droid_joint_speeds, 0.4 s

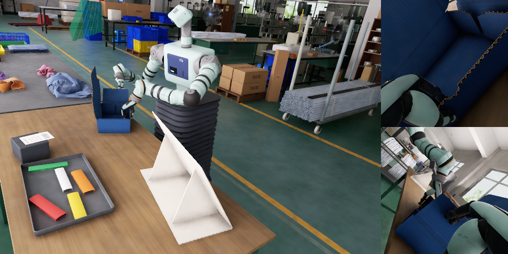R joints -2 34 10 132 101 -76 -16, 376 -207 909, 28 41 -87, 49 72 49, 81, tips 12 -11 103, 18 89 104, 3 89 105. L joints 66 38 -65 105 74 -84 67, 471 26 846, -13 10 -99, -80 58 17, 0, tips 13 -33 104, 18 -43 104, 4 -43 105. Torso joints 229. Base. Camera 1300 1231 1462, -68 -61 -40, -70 71 10

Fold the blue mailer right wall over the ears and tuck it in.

[0.41, 0.16, -0.30, 0.02, -0.31, -0.19, 0.63, 0.00, 0.000, 0.000, 0.000, 0.000, 0.000, 0.000, 0.000, 0.000, 0.000, 0.00, 0.00, 0.00, 0.00, -0.01, 0.00, 0.00, 1.00, 0.000, 0.000, 0.000, 0.000, 0.000, 0.000, 0.000, 0.000, 0.000, 0.002, 0.000, 0.000, 0.000]
